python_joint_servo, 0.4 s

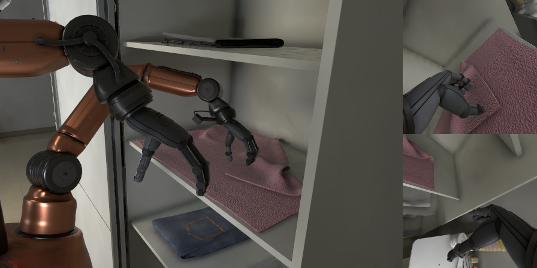R joints -25 3 2 95 -37 60 33, 447 -118 1163, 0 0 -100, 100 0 0, 81, tips 13 -10 103, 18 89 104, 3 90 105, -11 90 102. L joints 62 24 63 89 -25 44 -26, 526 310 1034, 5 -2 -100, -91 41 -5, 44, tips 12 -11 104, 18 -67 105, 3 -67 105, -11 -68 102. Torso joints 11. Camera 567 -532 1373, -17 94 -30, 98 19 3
right.servo_j([-0.436, 0.045, 0.043, 1.662, -0.650, 1.041, 0.583])
right.gripper.move(0.081)
right.move_thumb(0.013, -0.010, 0.103)
right.move_index(0.018, 0.089, 0.104)
right.move_middle(0.003, 0.090, 0.105)
right.move_ring(-0.011, 0.090, 0.102)
left.servo_j([1.079, 0.411, 1.100, 1.561, -0.435, 0.771, -0.455])
left.gripper.move(0.044)
left.move_thumb(0.012, -0.011, 0.104)
left.move_index(0.018, -0.067, 0.105)
left.move_middle(0.003, -0.067, 0.105)
left.move_ring(-0.011, -0.068, 0.102)
torso.move(0.011)

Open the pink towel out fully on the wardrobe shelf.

right.servo_j([-0.435, 0.044, 0.043, 1.662, -0.649, 1.040, 0.582])
left.servo_j([1.055, 0.418, 1.094, 1.554, -0.440, 0.805, -0.457])
